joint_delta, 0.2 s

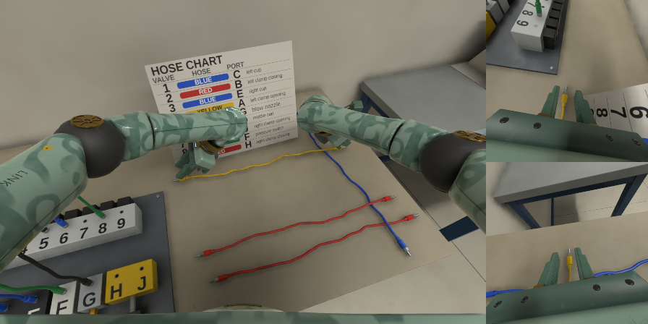R joints 69 21 -90 57 66 -106 -31, 601 -315 56, 26 -66 -71, -93 -37 0, 30. L joints 75 3 -105 53 118 -139 31, 483 176 56, -15 69 -71, 98 21 0, 29. Torso joints 413. Base. Head 0 53. Camera 116 0 581, 60 0 -80, 0 -100 0

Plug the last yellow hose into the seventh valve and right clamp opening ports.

R491485495466483530486500 L481487509464463522469500 B500500500
